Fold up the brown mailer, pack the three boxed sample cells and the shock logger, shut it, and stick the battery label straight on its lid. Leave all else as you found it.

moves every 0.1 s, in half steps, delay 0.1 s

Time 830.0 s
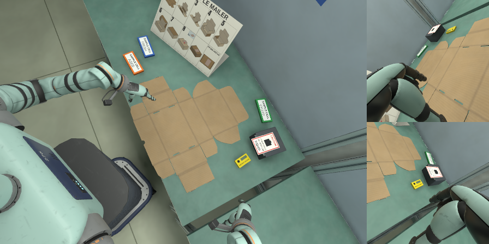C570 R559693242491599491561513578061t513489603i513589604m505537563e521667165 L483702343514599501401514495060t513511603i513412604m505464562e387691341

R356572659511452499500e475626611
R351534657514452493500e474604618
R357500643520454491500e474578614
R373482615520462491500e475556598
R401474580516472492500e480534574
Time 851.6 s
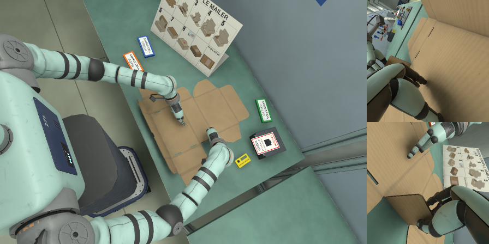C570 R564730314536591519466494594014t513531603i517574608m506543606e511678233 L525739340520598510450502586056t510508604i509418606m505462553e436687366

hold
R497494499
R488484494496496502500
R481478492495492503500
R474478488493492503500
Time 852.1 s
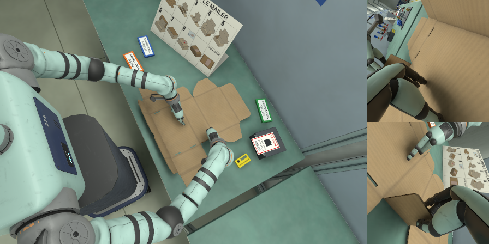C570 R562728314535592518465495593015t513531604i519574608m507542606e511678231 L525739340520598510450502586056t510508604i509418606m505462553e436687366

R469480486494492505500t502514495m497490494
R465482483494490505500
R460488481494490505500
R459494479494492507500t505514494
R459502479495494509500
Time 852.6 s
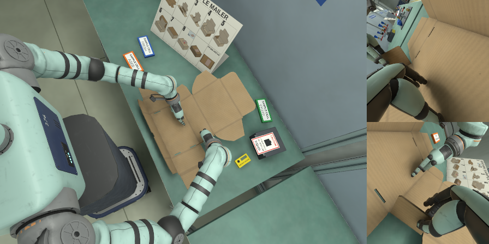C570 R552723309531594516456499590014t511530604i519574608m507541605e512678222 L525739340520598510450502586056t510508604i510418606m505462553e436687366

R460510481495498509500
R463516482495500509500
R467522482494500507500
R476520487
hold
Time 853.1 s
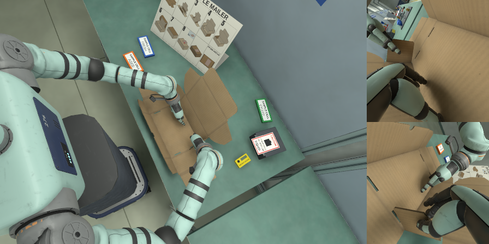C570 R543725304526596513454500589014t512530604i519574608m507541605e509680216 L525739340520598510450502586056t510508604i509418606m505462553e436687366

Rt506515495m498490495
hold
hold
Rm501491496
R504510500498502505500t506513495m501493497
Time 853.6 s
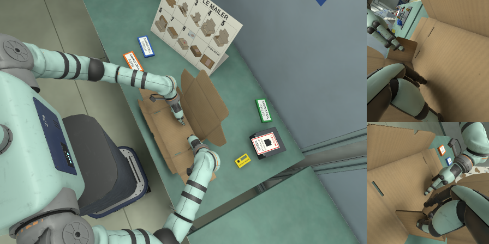C570 R541725303525596513454500589014t513531604i517573608m503541605e509680215 L525739340520597510450502586055t509508604i509418606m505462553e436687366

R504520500492502517500t505511496i500502499
R505528502488500526500t504509497i500503500m500492496
R508532503489500523500t502506498i500504499m501492496 Lt503489503i503507502
R507534501491502518500t501505499
R504536500t500504499i500502500
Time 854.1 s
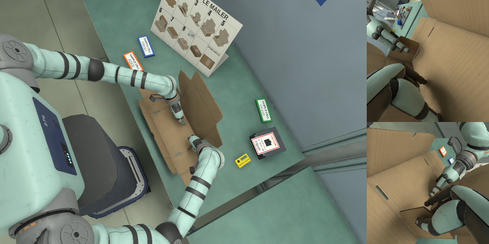C570 R541730303512599507454499589014t516532603i517575608m504543606e511679221 L525739340520597510449502586055t509508604i509418605m505462553e436687366

R505536502i500502500
R504536500t500505498m501491495
R504536500t499505498
R504536500m502492496
R504534500i500501500m503494497
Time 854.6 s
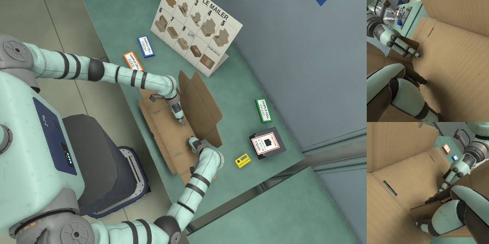C570 R540739303508600505454500589017t515530604i517577607m501542605e509681225 L525739340520597510450502586055t509508604i509418606m505462553e436687366

R504528500t499509497m502495498
R504528500 L500524504
hold
hold
L503506505t504485503i504513502
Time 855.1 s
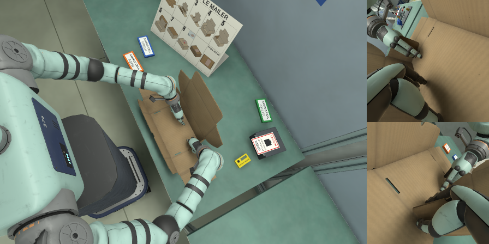C570 R541739303508600505454499589017t514531603i517579607m503543606e509681225 L525739340520597510449502586055t509508604i509418605m505462553e436687366

L503484505497500504500t504473503i504525501m500501501
L494452512490498498500t504463501i505536498
L484424517482496491500t503470497i503527495
L469414519482496491500t502484497i502513496m500500499
L462420522486494493500t500530498i498468499m500501509e448500536
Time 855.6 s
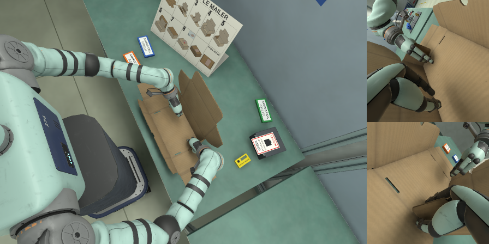C570 R541739303508600505454499589017t515531603i518579607m503543606e509681225 L521725342525597502447512584000t514468605i515455603m505463554e429686373

L475456518491494495500i498466502m500501506
L495488509496498500500t499527498i498472500m500500505
Lm500499503
hold
R504500503500500500500 L504500503500500500500
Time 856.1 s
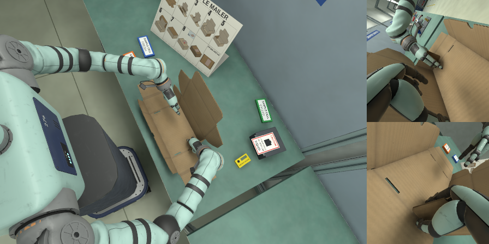C570 R541739303508600505454499589017t515531603i518579607m503543606e509681225 L517719344526596499446516582046t513501604i512420605m505463561e424687375

Lt500501500
Rt500506498
hold
Rt500504499i500499500m500497499
R498506496 L493498508499496498500
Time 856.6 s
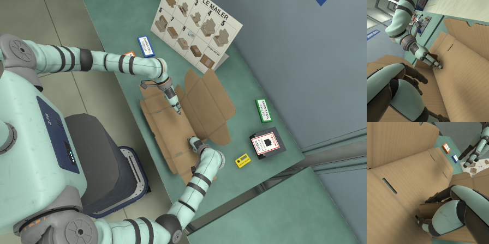C570 R541739304507600505454499589013t514533602i518579607m503540605e509681225 L518719345526596499446516582048t513502604i512420605m505463562e424687376

R496518497497502499500 L482504542496484495500
R496526497i500498500 L472508573492476493500
R497526499t500505499m501496498 L470508585491472491500
R497526499 L470512587491470491500
R497526499495500498500 L472516591490468494500e442512499
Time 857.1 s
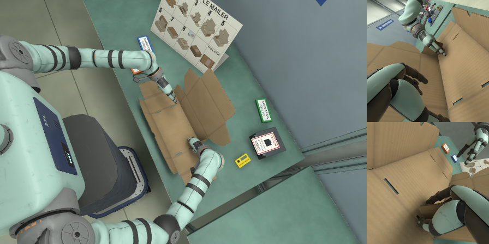C570 R541739303507600506455498589013t513534603i516580607m503539605e509681225 L511720360532595499433524570048t513502604i512420605m505463562e413688378

L474520594492468493500
R499526498t501505498m500496498 L476522593491468491500
L487526586492470493500
L520536566496482495500
L546542536499492498500
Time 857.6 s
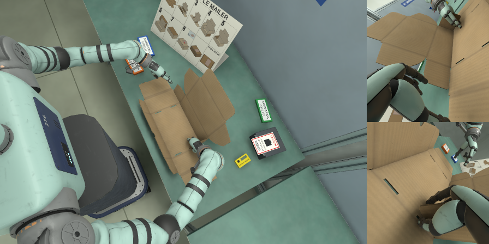C570 R541739303507600506455497589013t513534603i516580607m503539605e509681225 L507728385540592501418535546048t513502604i512420605m505463562e403690377

L547528487
L527512450503502501500
L492500442504508500500
L466496443504516503500
L465496435504526505500i503490499
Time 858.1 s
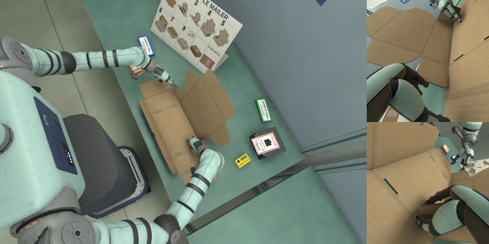C570 R541739304507600507454497589013t513533603i516578607m503539605e509681225 L509731379540592502419535547043t513502604i510429605m505463562e406692374

L479498428507532506500i503487498
L502496428507534506500i503486498e514500498
L521498432507532506500i502491498
L542498443506530504500
L555498456504526505500
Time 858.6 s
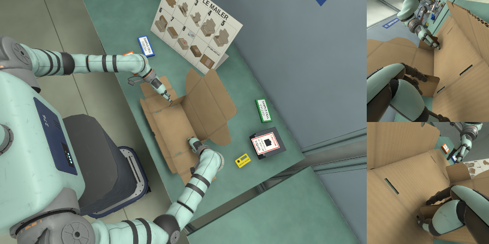C570 R541739303507600507455497589012t513534602i516580606m503538605e509681225 L510730359536593496436528572050t513502604i514415603m505463562e409692373

L562500473504518503500i500499500
L559502485504512503500i499500500
L537500494i499501500
L507498501i499502500
L471496509499494498500
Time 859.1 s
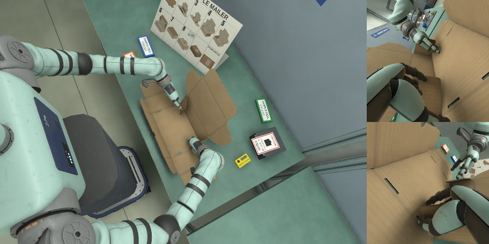C570 R541739304507600507455497589012t514534602i516580606m503538605e509681225 L520730355534594495443525578050t513502604i514416604m505463562e423689373

L446496517496488497500i499502501
L438498532495482498500i499502501
L443498547495478498500
L453494560495480498500
L466492560496484500500i500501500
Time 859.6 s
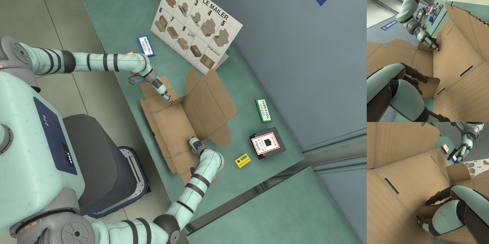C570 R541739304507600507455497589012t514534602i516580606m503538605e509681225 L506729363537593497433529569048t513502604i513419605m505463562e407691375

L482496537
L497500512500498500500e494504496
hold
hold
hold
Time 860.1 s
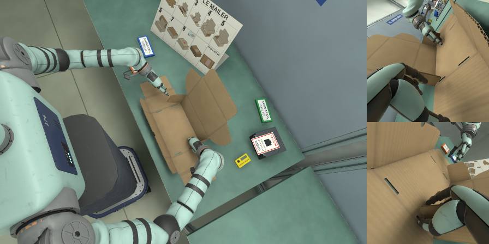C570 R541739304507600507455497589012t514534602i516580606m503538605e509681225 L503729369537593498430530564048t513502604i513420605m505463562e401691376

hold
L504500500
L507502501
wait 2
L463500502503508496500
L423500505508514494500
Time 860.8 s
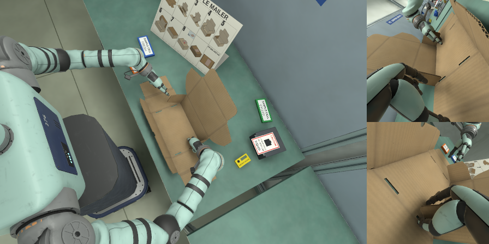C570 R541739304507600507455497589012t514534602i516580606m503538605e509681225 L502729369538593498430530565048t513502604i513420605m505463562e398691376

L409500508510516493500
L409502508508518494500
L410504505508518494500
L414508501508518494500e424486485
L422522488505512496500
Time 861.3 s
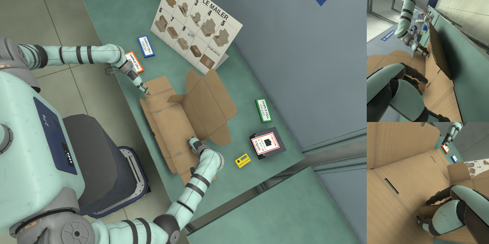C570 R541739304507600507455497589012t514534602i516580606m503538605e509681225 L479729370543590500442528576048t513502604i513420605m505463562e379687376

L437534474
L478528457
L523512449
L553498468
L566486491
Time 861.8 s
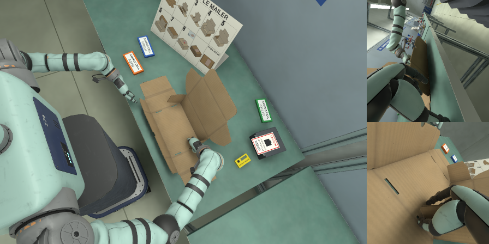C570 R541739303507600507455497589012t513534602i516580606m503538605e509681225 L470735360545589500446527580048t513502604i513420605m505463562e372690369

L570478498
L570474493e561510511
L565478478e555514500
L556484460i499497499e549516490
L542494445e534518479
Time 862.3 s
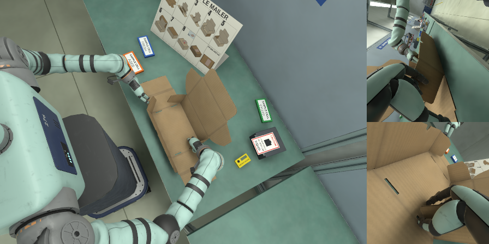C570 R541739304507600507455497589012t514534603i516579606m503538605e509681225 L486731358544590499446527580047t513502604i513422605m505463562e385692371

L526502434i499495499e520520468
L506510433i500495499e503522463
L491516440e489518463
L492510464e490510474
L498502492
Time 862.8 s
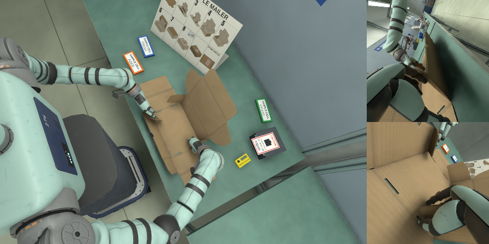C570 R541739304507600507455497589012t514534602i516580606m503538605e509681225 L491732341545590500446527580049t513502604i512418604m505463562e389697363

L508494523i501499500
L514486549i501500501
L507484565
L494486571i501502501
L479488572i500502500e480478534
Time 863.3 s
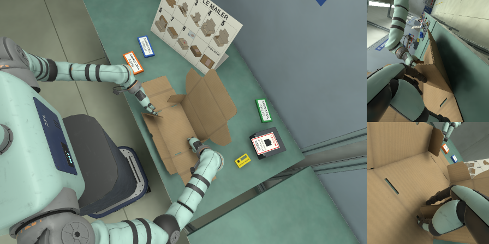C570 R541739304507600507455497589012t514534602i516580606m503538605e509681225 L492730349545590500446527580049t513502604i513417604m505463562e390695368

L472490566e473480526
L481494540e483488515
hold
hold
hold
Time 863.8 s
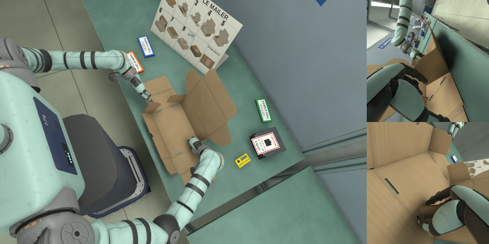C570 R541739304507600507455497589012t514534602i516580606m503538605e509681225 L486728361545589499446527580048t513502604i513419604m505463562e385691374

L503500501
L505500506499500503500t500499498i500503497
L521502526494502516500t500494494i500509490
L536502547489504527500t500488487i500511487
L543500557485504534500t500489489i500510491
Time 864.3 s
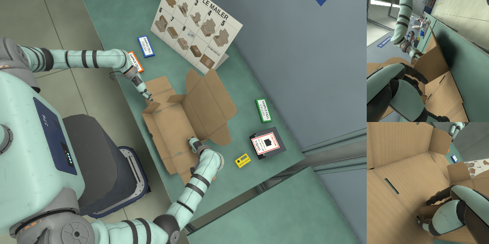C570 R541739303507599507455497589012t513534602i516580606m503538605e509681225 L488728364540592497446526580043t513500602i513425601m505463562e389689377

L543500559485502534500t501490493i501510496
L536508563490500529500i500503499
L526520569493500523500t501495499i501504500
L514536571498496514500t500496500
L505548566503494507500i500503500
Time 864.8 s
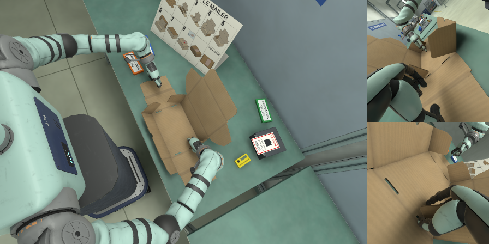C570 R541739304507600507455497589012t514534602i516580606m503538605e509681225 L496732382513598484440520578022t514485591i514437592m505463562e413680387

L503546539t500498500
L503538512t500502499i500502499
L505526497t500497498i501505498m500500498
L506514493t500499500i500499500m500501500
L506506488
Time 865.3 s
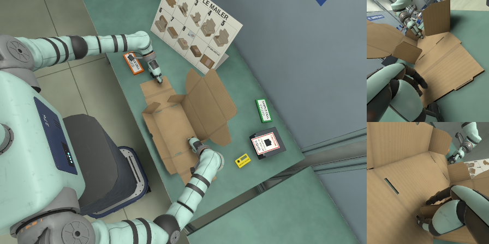C570 R541739304507600507455497589012t514534602i516580606m503538605e509681225 L497742389511598486438518577018t514483590i514441591m505463562e418681385

L507506486m500500501
L506506490i500499500
Lt501500501
hold
Lt502499501
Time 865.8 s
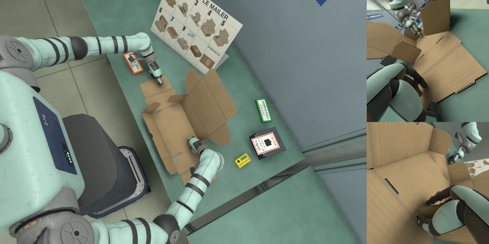C570 R541739304507600507455497589012t514534603i516579607m503538605e509681225 L497742388511599487438517577019t513483590i514439591m505463562e418681384

hold
L504502494497500499500
L504496494495500498500t502498501
L504490494494500496500
L505484496493500494500
L505478496492500493500t502496499
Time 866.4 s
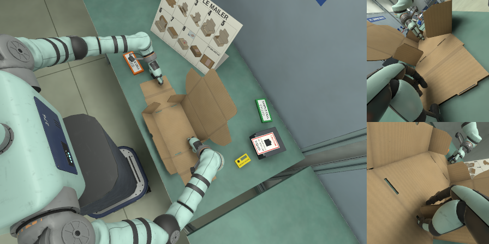C570 R541739304507600507455497589012t514534603i516579607m503538605e509681225 L498740387513598484439520576021t513485592i514439591m505463562e418681384

L504476494492500493500t502495499
L506472490490498494500t502495498
L507470488488498493500t502494498
L509468482486500489500t502493498
L509468478483500488500t502493498
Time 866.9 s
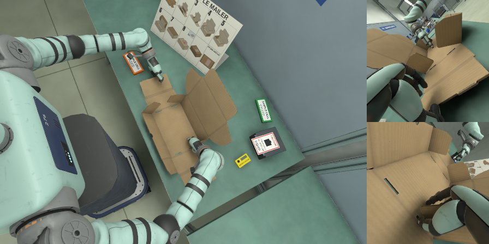C570 R541739304507600507455497589012t514534603i516579607m503538605e509681225 L498733386520595476440531574021t514485591i514439591m505463562e416681385

L513472472483494488500t502492498
L517478465486488489500
L517480457489486492500t502492499
L519478451494488496500
L519470447504492505500
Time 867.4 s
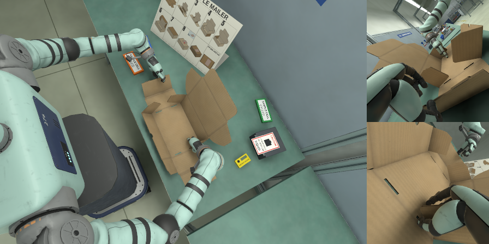C570 R541739304507600507455497589012t514534603i516579607m503538605e509681225 L502723378531590468438544564013t513477587i514439591m505463562e410684383

L514460451512496512500t503500502
L500464482514494516500t502502503
L486476518515488517500t499505502
L473486537515484517500t498505501
L466492545514482516500
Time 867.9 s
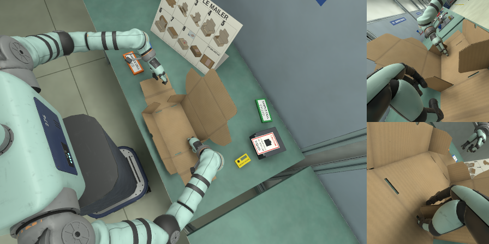C570 R541739304507600507455497589012t514534602i516580606m503538605e509681225 L501716375521596482428528564015t515479590i514439591m505463562e406680388

L461494549511480515500t499502500
L460496547509480514500
L474498530506488508500
hold
L503500501
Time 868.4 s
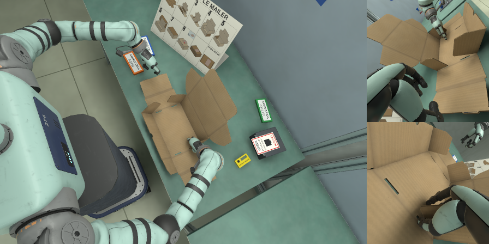C570 R541739304507600507455497589012t514534603i516580606m503538605e509681225 L491716386512599493417514554018t514482590i514439591m505463562e396673394

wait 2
Lt500502504i500497505m500500504
Lt500509511i500488512m499499517
Lt500520513i501479513m498481535
Lt500523509i503480507m498454537
Lt500519503i504486501m499455524
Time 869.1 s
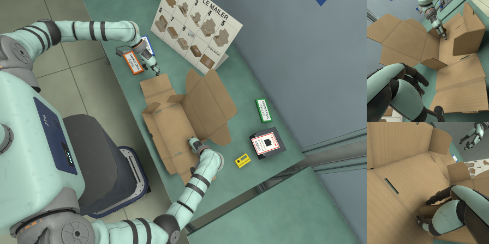C570 R541739304507600507455497589012t514534602i516580606m503538605e509681225 L491716386512599493417514554045t514496603i514421605m504455591e396673394

Lt499510499i503493499m500467507
Lt499504499m500484500
Lm500492499
L506498499501502502500t499497501i500503501m500502499
L518494487504514500500t500495501i500505501
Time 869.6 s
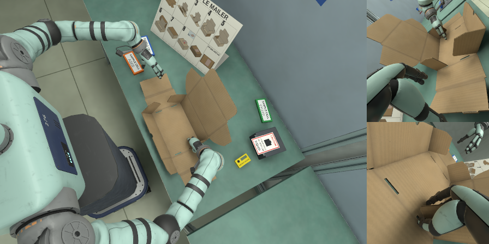C570 R541739304507600507455497589012t514534602i516580606m503538605e509681225 L491716386512599493417514554081t513510604i518411604m503411606e396673394

L531490472511528499500t500495501m500504500
L537490467513534500500t500494500i500506500m500505500
L539488466513536500500t500495500i500505500m500505500
L539486466511536499500t500496500i500505500m500505500
L540488468511534499500t500496500i500505500m500505500
